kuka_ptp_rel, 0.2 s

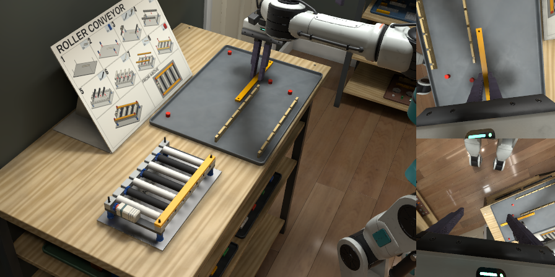R joints 116 4 -92 75 115 -97 72, 440 33 1103, 0 0 -100, 0 100 0, 128. L joints 86 31 -100 66 88 -87 -22, 553 265 842, -9 14 -99, 85 52 0, 15. Torso joints 360. Base. Camera -530 1118 1732, 65 -41 -64, -51 -86 4

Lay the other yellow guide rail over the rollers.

L: PTP_REL {A1 1.36, A2 0.59, A3 0.72, A4 1.04, A5 0.39, A6 -1.73, A7 0.21}
L: GRIP(0.0)
